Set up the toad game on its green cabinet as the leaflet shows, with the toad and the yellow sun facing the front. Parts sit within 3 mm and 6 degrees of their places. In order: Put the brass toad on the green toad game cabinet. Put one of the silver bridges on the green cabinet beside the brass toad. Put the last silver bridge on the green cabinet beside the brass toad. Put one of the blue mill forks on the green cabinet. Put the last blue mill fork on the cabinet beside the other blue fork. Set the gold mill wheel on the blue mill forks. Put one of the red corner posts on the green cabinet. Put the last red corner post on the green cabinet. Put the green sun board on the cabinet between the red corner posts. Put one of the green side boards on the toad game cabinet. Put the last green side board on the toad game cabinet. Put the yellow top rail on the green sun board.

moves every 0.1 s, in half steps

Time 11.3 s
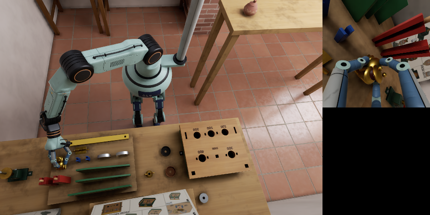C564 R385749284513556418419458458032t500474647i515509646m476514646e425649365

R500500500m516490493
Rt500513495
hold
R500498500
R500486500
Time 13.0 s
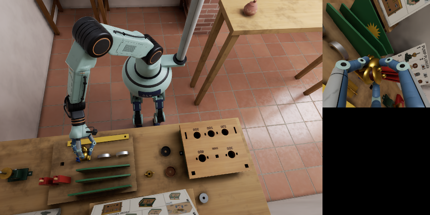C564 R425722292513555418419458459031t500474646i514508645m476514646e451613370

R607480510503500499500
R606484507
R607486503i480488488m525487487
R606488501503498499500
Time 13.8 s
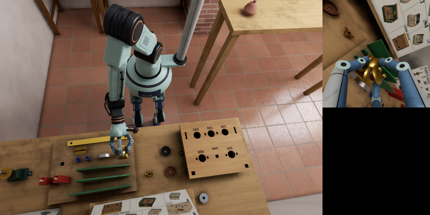C564 R472717294513557419419459458031t500474646i514508646m476514646e479600371

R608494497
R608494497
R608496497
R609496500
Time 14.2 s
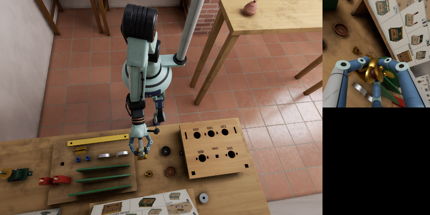C564 R495716293513557418419458459014t500480644i505503641m485513643e492599371

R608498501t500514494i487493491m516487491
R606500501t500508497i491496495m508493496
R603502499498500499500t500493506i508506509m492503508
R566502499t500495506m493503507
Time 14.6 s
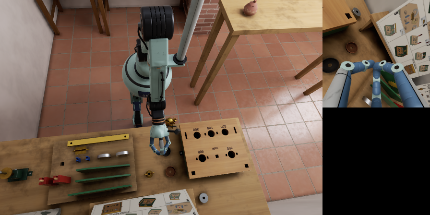C564 R519716294513556418419458459001t500487643i501499640m491506641e504599372

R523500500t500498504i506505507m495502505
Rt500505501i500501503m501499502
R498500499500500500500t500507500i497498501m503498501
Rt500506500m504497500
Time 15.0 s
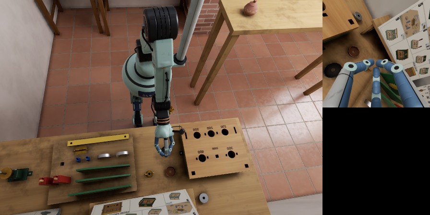C564 R521716294512556418419458459007t500487647i506503647m487508647e506599372

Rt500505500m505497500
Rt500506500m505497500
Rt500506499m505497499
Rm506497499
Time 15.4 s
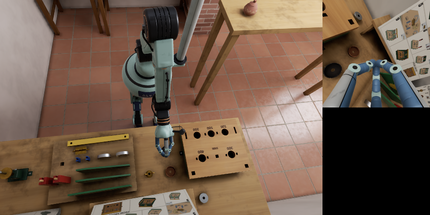C564 R522716294512556418419458459000t500492648i505504648m491505648e506599372

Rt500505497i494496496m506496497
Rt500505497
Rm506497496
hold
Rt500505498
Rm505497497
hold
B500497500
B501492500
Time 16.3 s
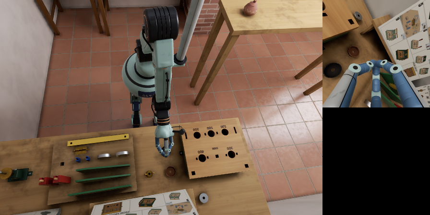C564 R521716294512556418419458459000t500493647i505504647m492504647e506599372

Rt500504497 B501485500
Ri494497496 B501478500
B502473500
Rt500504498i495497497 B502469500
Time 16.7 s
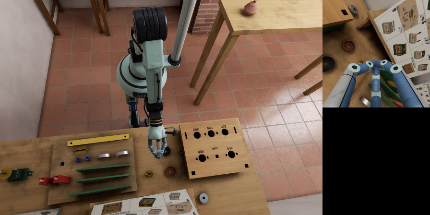C564 R513716292512556418419458459000t500492647i505504647m492504647e497599370

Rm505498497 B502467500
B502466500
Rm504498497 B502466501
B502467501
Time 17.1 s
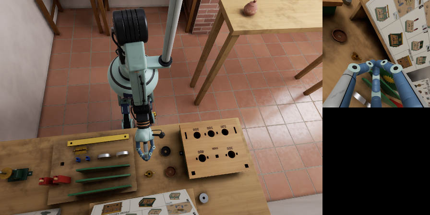C564 R497716289513556418419458459000t500492647i505504647m492504646e483599367

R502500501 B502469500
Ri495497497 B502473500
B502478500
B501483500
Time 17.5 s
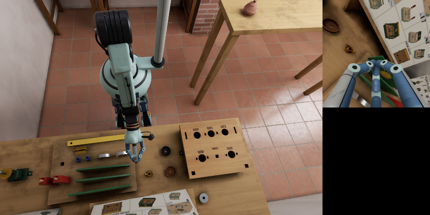C564 R486716287513556418419458459000t500492647i505504647m492504646e471599365

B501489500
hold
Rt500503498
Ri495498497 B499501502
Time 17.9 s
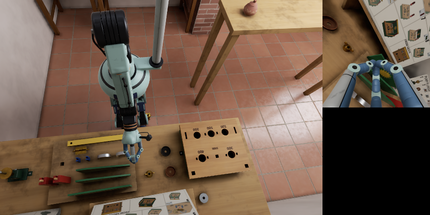C564 R484716286513556418419458459000t500492647i505504647m492504646e468599364

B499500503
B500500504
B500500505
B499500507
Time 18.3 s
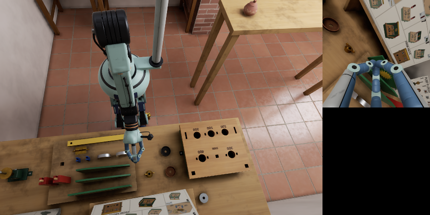C564 R486716287514556418420458458000t500492646i505504647m492504646e469599364

B499500508
B499500509
B499500510
Ri496498497 B499501511
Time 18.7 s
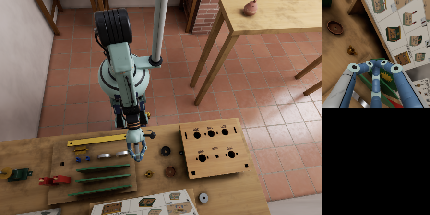C564 R489716288516556419421458456000t500492646i505504647m492504646e470599365

B499501512
Rm504497498 B499501513
B499501514
B498501514
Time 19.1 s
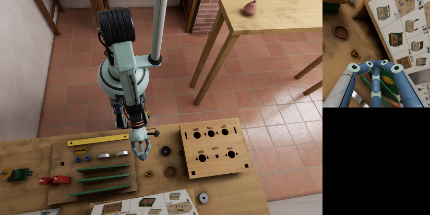C564 R495716290519556419423458452000t500492646i505504646m492504646e472599366

B498501515
B498501515
B499501516
B499501517
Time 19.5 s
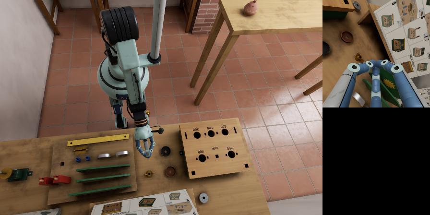C564 R501716293523556420425458449000t500492646i505504646m492503646e475599368

B498501518
B498501517
B498501518
B498501518
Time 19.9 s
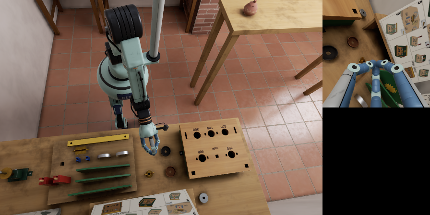C564 R507716296527556422428458445000t500492646i505504646m492503646e477599369

B498501518
B498501517
B498501518
B499501518
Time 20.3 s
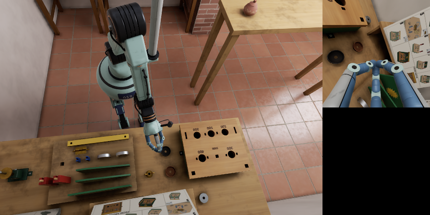C564 R514716300532556423431458441000t500492646i505504646m492503646e480599371

B499500517
B498500516
B498501516
B498501516
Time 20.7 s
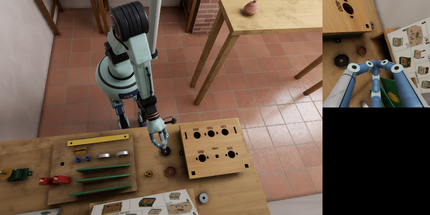C564 R519716303535556425434458438000t500492646i505504646m492503646e482599373

B499501515
B499501515
B499501514
B498501513
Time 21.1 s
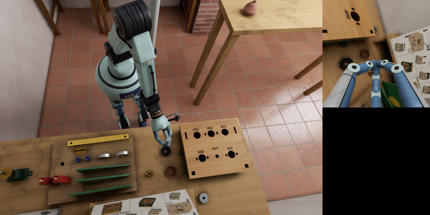C564 R524716307539556427437458435000t500492646i505504646m492503646e484599375

B498501512
B499500511
B499500510
Ri495497498 B499501508
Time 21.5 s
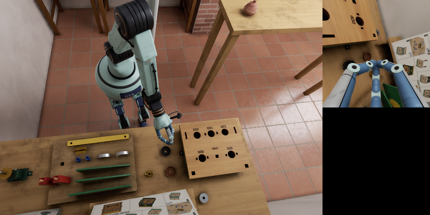C564 R527716309541556428439458433000t500492646i505504646m492503646e485599376

B499501508
B500500507
B500500505
B500500504
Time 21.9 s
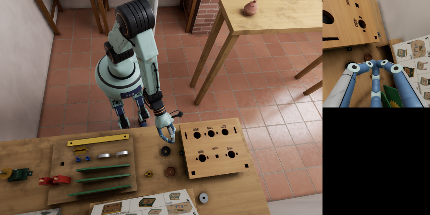C564 R529716311542556429440458432000t500492646i505504647m492503646e486599377

B500500503
hold
B499500501
B499500502
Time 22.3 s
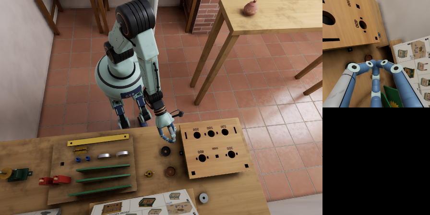C564 R530716311543556429441458431000t500492646i505504647m492503646e486599377

B500501503
B500501504
B499500506
B499500508
